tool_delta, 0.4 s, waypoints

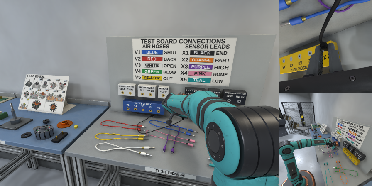R 265 474 921, 47 65 60, -79 1 61, 12. Base. Camera 563, 0 33 95, 100 1 0

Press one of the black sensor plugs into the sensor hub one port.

R488453531474500479488
